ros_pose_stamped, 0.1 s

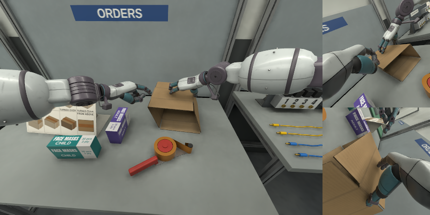R 876 -132 177, 60 0 -80, 13 99 10, 119, tips 22 -14 151, 29 130 153, 6 130 154. L 737 113 204, 29 -32 -90, -74 52 -42, 0, tips 44 -96 117, 40 -136 149, 7 -50 80. Base. Head 0 38. Camera 238 0 567, 79 0 -62, 0 -100 0
right_pose: {position: {x: 0.8760, y: -0.1315, z: 0.1765}, orientation: {x: 0.080, y: 0.946, z: 0.026, w: 0.314}}
right_gripper: {position: 0.1190}
right_thumb: {thumb_x: 0.0218, thumb_y: -0.0137, thumb_z: 0.1515}
right_index: {index_x: 0.0291, index_y: 0.1302, index_z: 0.1527}
right_middle: {middle_x: 0.0057, middle_y: 0.1303, middle_z: 0.1545}
left_pose: {position: {x: 0.7366, y: 0.1129, z: 0.2037}, orientation: {x: -0.442, y: 0.869, z: -0.213, w: 0.061}}
left_gripper: {position: 0.0000}
left_thumb: {thumb_x: 0.0443, thumb_y: -0.0959, thumb_z: 0.1167}
left_index: {index_x: 0.0400, index_y: -0.1361, index_z: 0.1495}
left_middle: {middle_x: 0.0075, middle_y: -0.0503, middle_z: 0.0805}
base: {forward: 0.0000, left: 0.0000, turn_left: 0.000}
head: {pan: -0.002, tilt: 0.663}

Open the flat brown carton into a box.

right_pose: {position: {x: 0.8750, y: -0.1376, z: 0.1765}, orientation: {x: 0.077, y: 0.946, z: 0.024, w: 0.314}}
right_thumb: {thumb_x: 0.0219, thumb_y: -0.0138, thumb_z: 0.1523}
right_index: {index_x: 0.0311, index_y: 0.1242, index_z: 0.1547}
right_middle: {middle_x: 0.0057, middle_y: 0.1302, middle_z: 0.1545}
left_pose: {position: {x: 0.7368, y: 0.1128, z: 0.2034}, orientation: {x: -0.442, y: 0.869, z: -0.212, w: 0.061}}
left_thumb: {thumb_x: 0.0443, thumb_y: -0.0958, thumb_z: 0.1167}
left_index: {index_x: 0.0399, index_y: -0.1360, index_z: 0.1495}
left_middle: {middle_x: 0.0075, middle_y: -0.0503, middle_z: 0.0804}
base: {forward: -0.0001, left: 0.0001, turn_left: 0.000}
head: {pan: 0.000, tilt: 0.663}
